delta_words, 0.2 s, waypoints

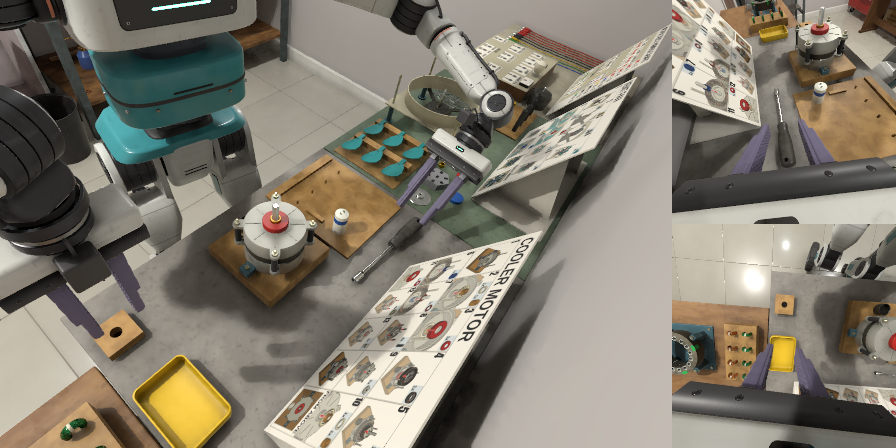R -209 453 209, 0 100 0, 69 0 72, 39. L 243 573 532, -52 70 -49, -69 0 73, 52. Base. Camera 654, 10 76 64, 99 -13 0

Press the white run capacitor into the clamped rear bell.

R right 0 L left 24 up 34 away 2 tipaway 6 cw 12 tipright 8 close 10 B500500500
